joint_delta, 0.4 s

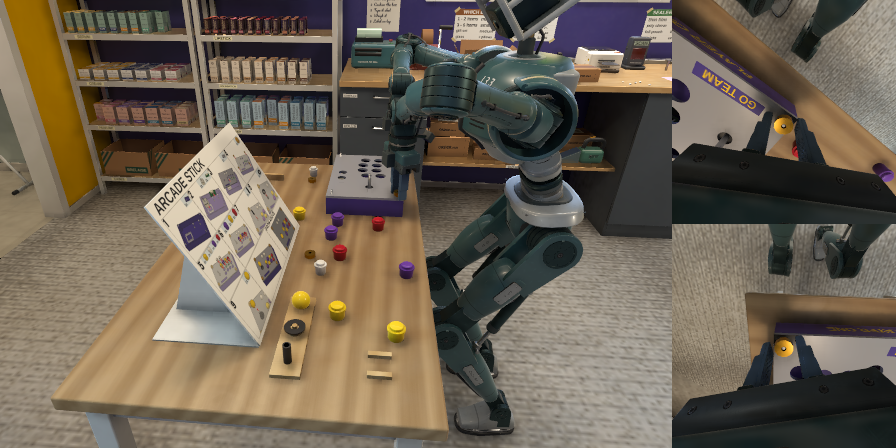R joints 102 40 -103 130 -86 80 -107, 322 -120 72, 0 0 -100, -27 96 0, 32. L joints 119 43 -122 133 -82 67 107, 321 152 69, 0 -1 -100, -41 91 -1, 32. Torso joints 327. Base. Camera 378 1232 572, 8 -87 -49, -100 -10 0

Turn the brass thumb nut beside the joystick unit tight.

R500500500500500500500468 L500500500500500500500468 B500500500
